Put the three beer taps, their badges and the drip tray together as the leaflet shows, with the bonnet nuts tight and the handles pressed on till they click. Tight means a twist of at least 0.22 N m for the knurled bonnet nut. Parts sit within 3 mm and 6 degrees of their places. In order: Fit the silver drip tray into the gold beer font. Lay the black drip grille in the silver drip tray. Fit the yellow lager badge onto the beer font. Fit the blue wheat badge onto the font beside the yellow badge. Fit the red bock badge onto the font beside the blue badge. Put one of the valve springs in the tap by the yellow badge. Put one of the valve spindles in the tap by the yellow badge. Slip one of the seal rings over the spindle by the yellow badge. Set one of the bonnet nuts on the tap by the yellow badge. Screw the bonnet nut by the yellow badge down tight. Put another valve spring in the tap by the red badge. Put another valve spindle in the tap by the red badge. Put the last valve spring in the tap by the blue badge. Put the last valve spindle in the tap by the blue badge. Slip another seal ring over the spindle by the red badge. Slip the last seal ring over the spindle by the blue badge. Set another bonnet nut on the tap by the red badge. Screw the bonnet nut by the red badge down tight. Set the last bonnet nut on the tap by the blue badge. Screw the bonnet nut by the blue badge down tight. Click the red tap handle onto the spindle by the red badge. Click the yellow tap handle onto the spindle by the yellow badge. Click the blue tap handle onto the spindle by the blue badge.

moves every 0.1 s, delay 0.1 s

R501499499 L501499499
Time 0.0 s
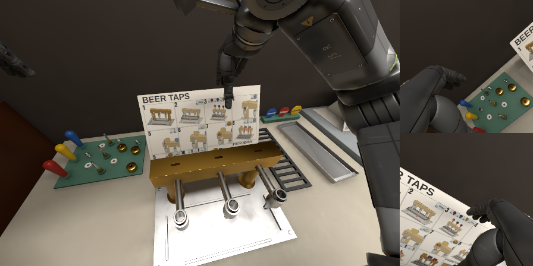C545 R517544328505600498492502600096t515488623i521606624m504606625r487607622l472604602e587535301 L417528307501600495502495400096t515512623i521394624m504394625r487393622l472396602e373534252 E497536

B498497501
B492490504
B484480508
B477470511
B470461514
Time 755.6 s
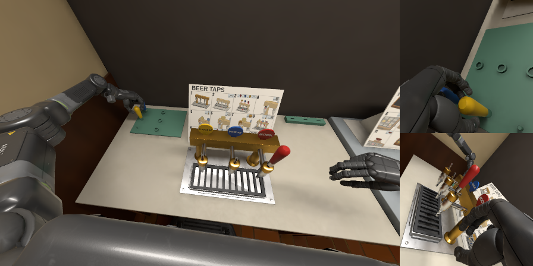C553 R605602281468592522417461540026t515526624i524567626m507568626r490540566l479539560e630560191 L414633396496600496423495436037t515479625i524427625m506428625r490459566l479461560e395567304 E507552

Lt500495500i500505500m500505500
Lt500495500i500505500m500505500
Lt500495500i500505500m500505500
Lt500500499i500505500m500500499
Lt500496499i500501500m500501499
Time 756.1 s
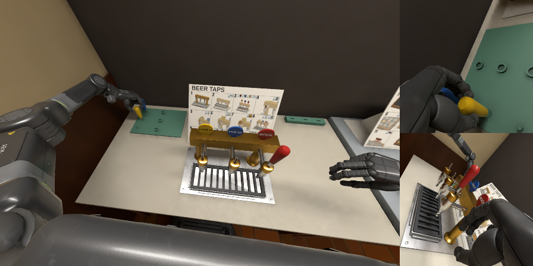C553 R605602281468592522417461540026t515526624i524567626m507568626r490540566l479539560e630560191 L415634396496600496423495436024t515474625i524434626m506434626r490459566l479461560e395567304 E507552

Lt500491498i500502499m500503499r500500498l500500498
Lt501489498m500504499r500500497
Li499504499r500500497l500500497
Lm500505499r500500497
Lm500505498r500500497l501500498
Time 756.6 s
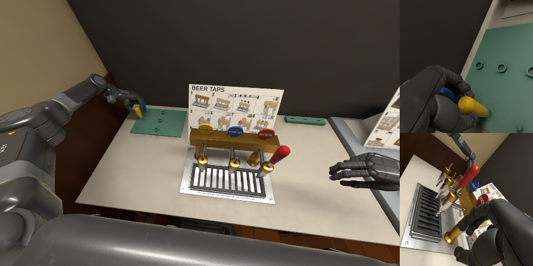C553 R605602281468592522417461540026t515526624i524567626m507568626r490540566l479539560e630560191 L415634396496600496423495436023t515472624i524435626m506434625r490460564l479460558e395567304 E507552

Lr500500497l501500498
hold
L500499500t501489497i499506498m500506498r500499497l500500498
L500496500t501483495i499508497m500509497l500500498
L500492500t502481494i499509497r500499497l500500498
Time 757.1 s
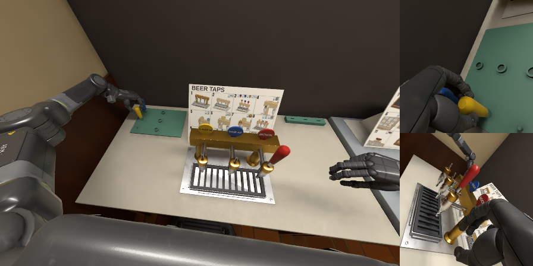C553 R605602281468592522417461540026t515526624i524567626m507568626r490540566l479539560e630560191 L415633396496600496423495436022t515472624i524435625m506435625r490459559l479460554e395567304 E507552

L500488500m499510496l500499498
L500485500r500499498
L500482501l500499499
L500481501
L502480499e496488498
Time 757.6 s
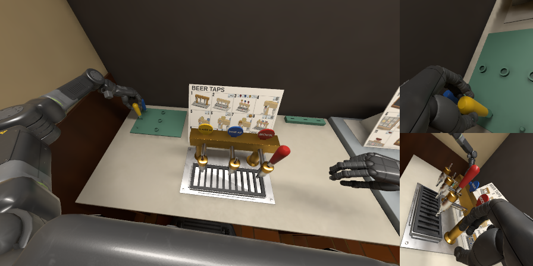C553 R605602281468592522417461540026t515526624i524567626m507568626r490540566l479539560e630560191 L415627396496600496423495436021t516471624i524436625m506435625r490458556l479459552e394564303 E507552

L505480497
L510478494500501500500
L515477491500503500500
L522475488500504500500
L527475486500504500500
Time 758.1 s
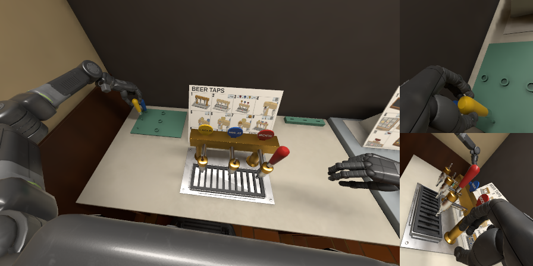C553 R605603281468592522417461540026t515526624i524567626m507568626r490540566l479539560e630561191 L419617393496600496422495438021t516471624i524436625m505435625r490458556l479459552e390560301 E507552

L530476484499504500500
L531476482499505499500e492487492
L531477481500505499500
L530478481500505499500t501481494i498509497r499499499l500499499
L529478480500505500500
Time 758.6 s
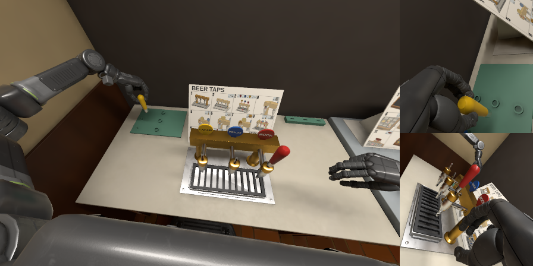C553 R605602281468592522417461540026t515526624i524567626m507568626r490540566l479539560e630560191 L434605384496600497417495444021t516471624i524436625m505435625r490458556l478459552e386553297 E507552

L528479479499505500500t501480494i498510497m500511496
L528478478500506500500
L527478477500506500500
L526479477500505500500
L526479476499505499500
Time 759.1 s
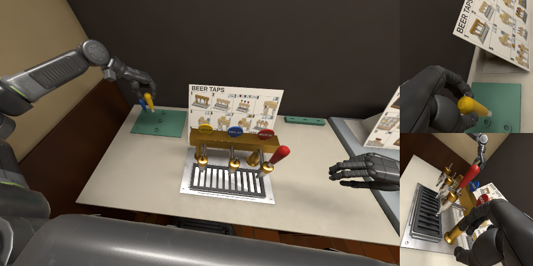C553 R605602281468592522417461540026t515526624i524567626m507568626r490540566l479539560e630561191 L447596374495600497413495452021t515471624i523436625m505435625r490457555l478458551e384550295 E507552

L525481475499505499500e499489498
L525481474499505500500
L524481473500505500500
L523482473500505500500
L522481472500505499500
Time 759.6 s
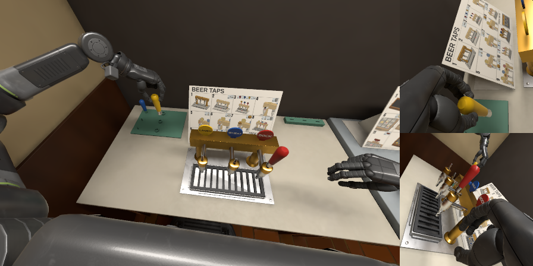C553 R605603281468592522417461540026t515526624i524567626m507568626r490540566l479539560e630561191 L461587360495600497409495460021t515471624i523436625m505435625r490457555l478458551e383547294 E507552

L521480471499505500500t501478493
L520480470499505500500
L520480469499505500500
L520481468500505499500t501479493
L521482467500505500500
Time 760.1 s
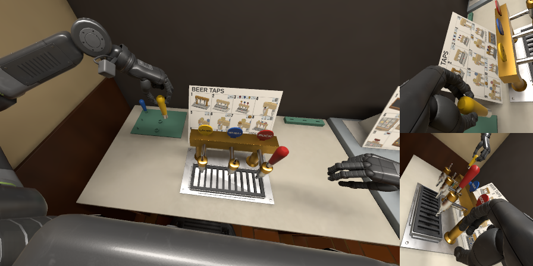C553 R605603281468592522417461540026t515526624i524567626m507568626r490540566l479539560e630561192 L472577345495600497406494468021t515471624i523436625m505435625r490457555l478458551e383543294 E507552

L521484468500505500500e504488502
L521486469499505500500
L521490470499505499500
L523492470499504499500
L525496471500503500500
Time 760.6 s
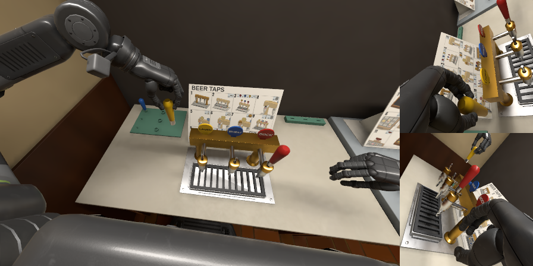C553 R605601281468592522417461540026t515526624i524567626m507568626r490540566l479539560e630560191 L481570330495600498403495475021t515471624i523436625m505435625r490457555l478458551e385537295 E507552

L527497471500502500500
L529498470500502500500t502478493i499511497m500512495
L530498470
L529499471499502500500
L527501475e522485515
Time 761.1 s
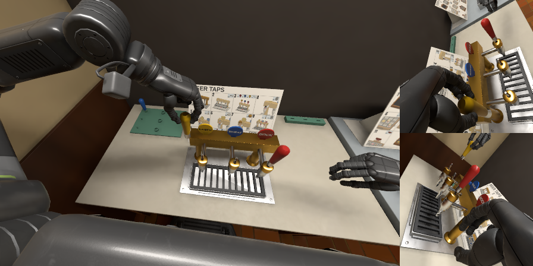C553 R605602281468592522417461540026t515526624i524567626m507568626r490540566l479539560e630560191 L497568313495600498402494479021t515471624i524436625m506435625r490457555l478458551e392532301 E507552

L523507480500501499500
L519512484
L513516489
L509512493
L504507497
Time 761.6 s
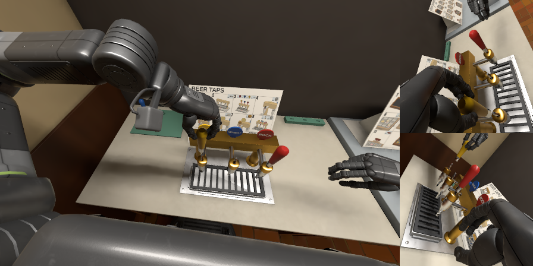C553 R605602281468592522417461540026t515526624i524567626m507568626r490540566l479539560e629561191 L507574305495600498402495480021t515471624i524436625m506435625r490457555l478458551e401529308 E507552

hold
L499500501
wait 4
L499500502
hold
hold
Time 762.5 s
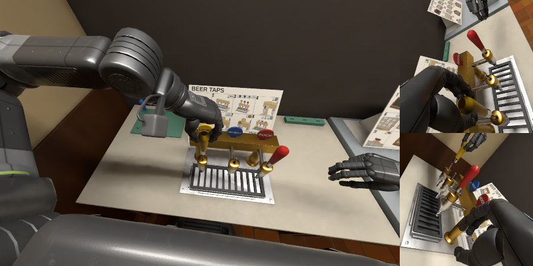C553 R605602281468592522417461540026t515526624i524567626m507568626r490540566l479539560e630561191 L508575304495600498402495480021t515471624i524436625m506435625r490457555l478458551e403529309 E507552

L498499501
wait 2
L499500501
L499501501
L498502500
L498503499
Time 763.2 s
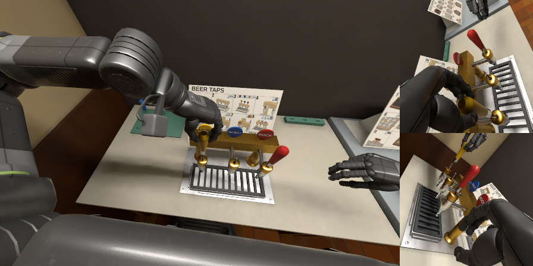C553 R605602281468592522417461540026t515526624i524567626m507568626r490540566l479539560e630561191 L508575304495600498402495480021t515471624i524436625m506435625r490457555l478458551e403530309 E507552

L498503499
L498503499
L498503499
L498503500
L498502500
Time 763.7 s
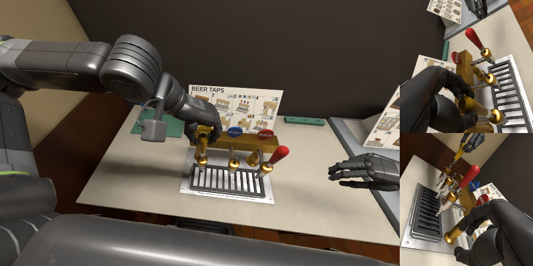C553 R605602281468592522417461540026t515526624i524567626m507568626r490540566l479539560e630561191 L507577303495600498402495480021t515471624i524436625m506435625r490457555l478458551e402531309 E507552

hold
hold
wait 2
L499500501t503478493
L500501502
L500502502
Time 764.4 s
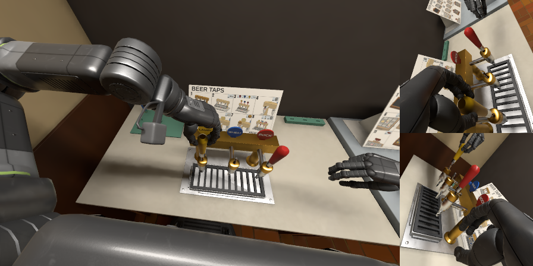C553 R605602281468592522417461540026t515526624i524567626m507568626r490540566l479539560e630561191 L507578303495600498402495480021t515471624i524436625m506435625r490457555l478458551e402531309 E507552

L500503502
L499503501
L499504500
L499504500
L499505501
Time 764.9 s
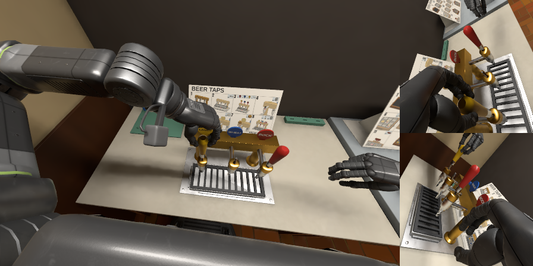C553 R605602281468592522417461540026t515526624i524567626m507568626r490540566l479539560e630561191 L507580303495600498402495480021t515471624i524436625m506435625r490457555l478458551e402532309 E507552

L499505501
L499504501
L499503501
L499504501
L499504501
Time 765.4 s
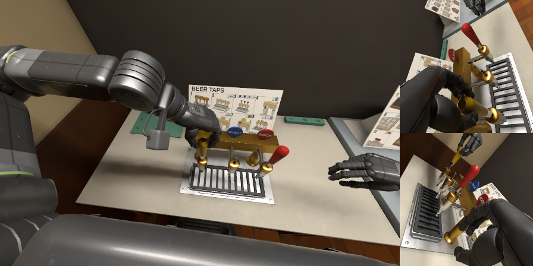C553 R605602281468592522417461540026t515526624i524567626m507568626r490540566l479539560e630561191 L507582304495600498402495480021t515471624i524436625m506435625r490457555l478458551e402533309 E507552

L499505500
L499505500
L499505501e499500500
L498506501
L499500501500500500500
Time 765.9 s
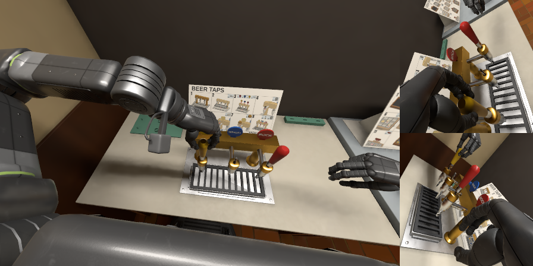C553 R605602281468592522417461540026t515526624i524567626m507568626r490540566l479539560e630560191 L507583304496600498402495480020t515471624i524436625m506436625r490457555l478458551e402534310 E507552

hold
hold
L499500501
hold
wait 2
L498499501
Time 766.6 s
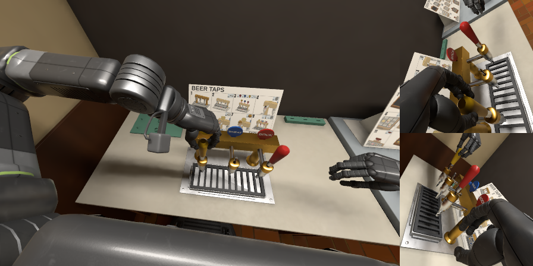C553 R605602281468592522417461540026t515526624i524567626m507568626r490540566l479539560e630561191 L507583303495600498402495480020t515471624i524436625m506436625r490457555l478458551e402533309 E507552

hold
L498498501
L499497501
hold
L500497501
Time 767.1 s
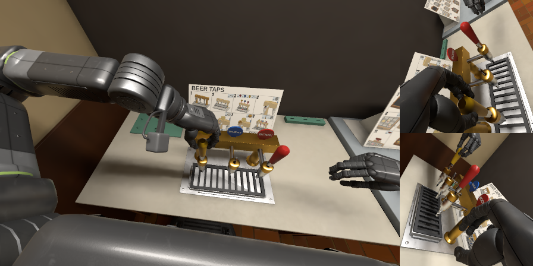C553 R605602281468592522417461540026t515526624i524567626m507568626r490540566l479539560e629561191 L507582303495600498402495480021t516471624i524436625m506436625r490457555l478458551e402533309 E507552

L499497501
L499497501
L499496501
L499495501i497511496
L499500500
L498502500
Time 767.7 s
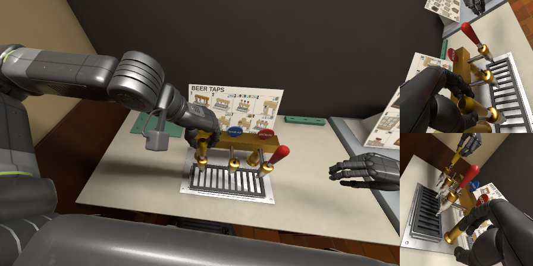C553 R605602281468592522417461540026t515526624i524567626m507568626r490540566l479539560e629561191 L507581303496600498402495480021t516471624i524436625m506435625r490457555l478458551e402532309 E507552

hold
hold
hold
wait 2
L500499501t501478493m501512495
L500497501
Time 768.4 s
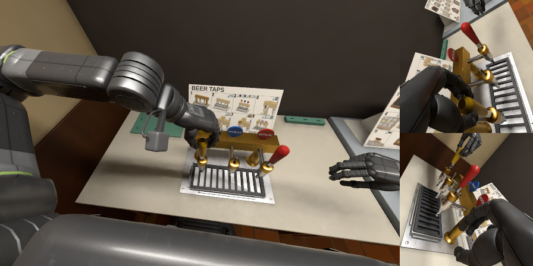C553 R605602281468592522417461540026t515526624i524567626m507568626r490540566l479539560e629561191 L507582303495600498402495480021t516471624i523436625m505436625r490457555l478458551e402533309 E507552

L499496501
L499495501
L499495501
L499494501
L499494501
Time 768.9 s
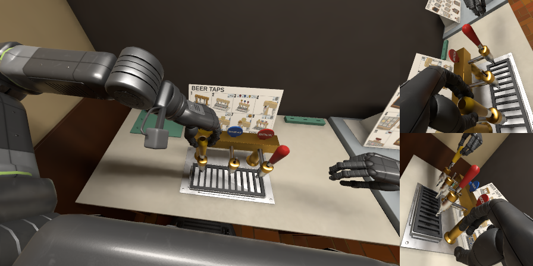C553 R605602281468592522417461540026t515526624i524567626m507568626r490540566l479539560e629561191 L507580303495600498402495480021t515472624i523436625m507436625r490457555l478458551e402532309 E507552

L499495501
L499495501
L499496501
L499496501
L499497501
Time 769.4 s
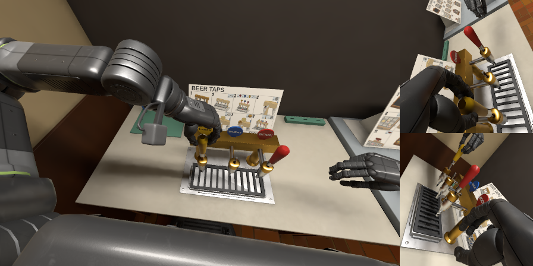C553 R605602281468592522417461540026t515526624i524567626m507568626r490540566l479539560e629561191 L507578303495600499402495480021t515472624i523436625m507436625r490457555l478458551e402531309 E507552

hold
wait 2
L499500501i499510497
L499501501
L499502501
L499502501
